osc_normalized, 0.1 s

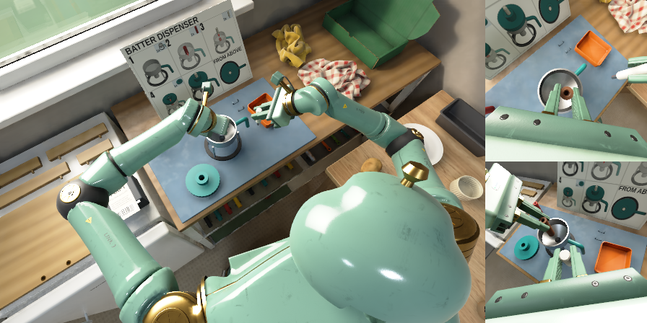R 524 -56 206, 43 60 -68, 81 -58 0, 17. L 546 60 177, 39 -34 -85, -65 -76 0, 21. Base. Camera 106 109 877, 38 -10 -92, -30 -95 -2

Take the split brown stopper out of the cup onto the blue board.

[0.000, 0.000, 0.000, 0.000, 0.000, 0.000, 1.00, -0.106, -0.031, 0.041, 0.006, 0.001, -0.032, 0.99, 0.000, 0.000, 0.000]
